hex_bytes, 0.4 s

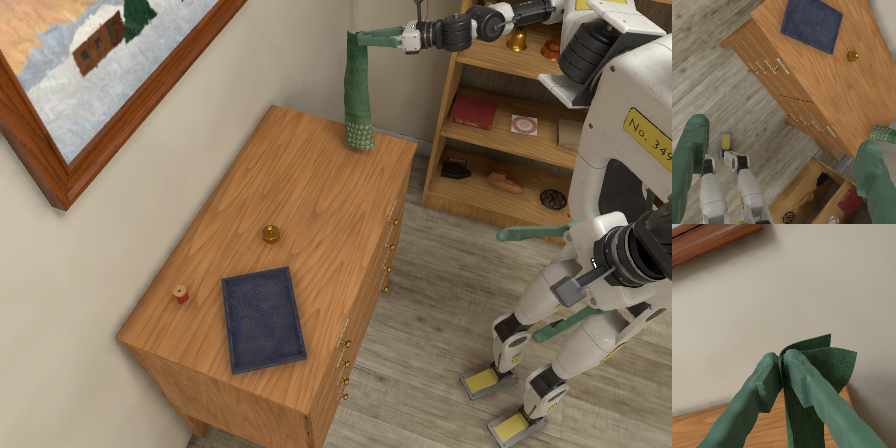R 73 870 1260, -93 24 26, 31 20 93, 2. L 257 626 363, -34 89 31, -29 -41 86, 124. Camera 1242, 0 81 59, 100 0 0

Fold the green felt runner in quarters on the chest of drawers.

8DFC2E820739831A64FFF800803801800800801000
